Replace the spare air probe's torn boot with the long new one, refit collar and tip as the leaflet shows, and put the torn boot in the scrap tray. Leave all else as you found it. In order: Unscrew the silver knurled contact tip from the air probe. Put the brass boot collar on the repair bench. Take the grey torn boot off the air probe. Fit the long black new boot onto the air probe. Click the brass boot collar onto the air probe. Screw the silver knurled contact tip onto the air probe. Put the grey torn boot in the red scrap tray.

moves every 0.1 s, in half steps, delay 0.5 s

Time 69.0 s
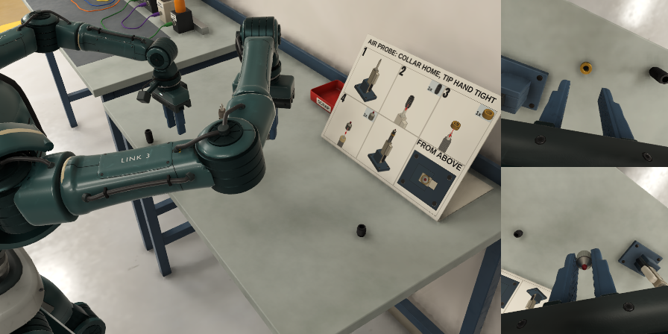C538 R494647467500600500403500524018e482603394 L434683535500600499434501575036e361618548

L559452473e558470465
L571456471
L572466466
L569478466
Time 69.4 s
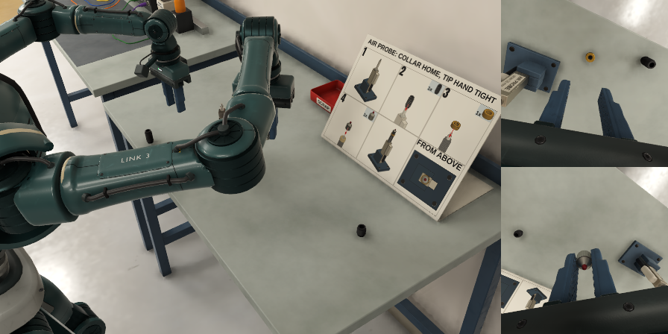C538 R494647467500600500403500524018e482603394 L437666533500600499434501575036e363610547

L563492471
L556502473
L543510479
L533516486
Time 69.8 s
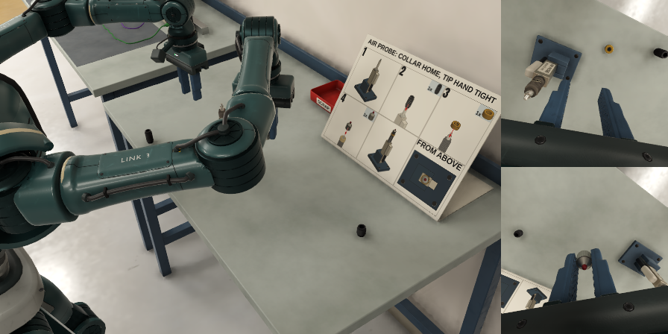C538 R494647467500600500403500524018e482603394 L450656528500600499434501575036e375604540

L518522494
L504526498
L499526502
L499522502
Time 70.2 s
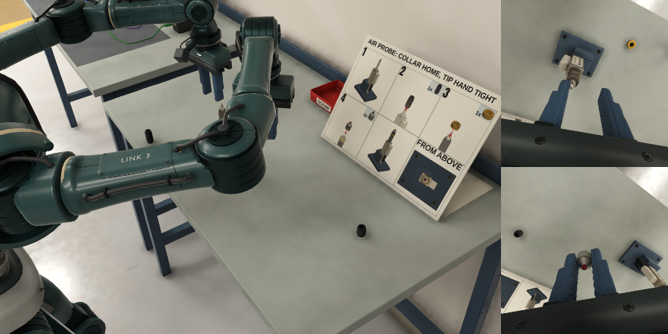C538 R494647467500600500403500524018e482603394 L463655521500600499434501575036e388604528

L500512500
hold
L500500500
hold
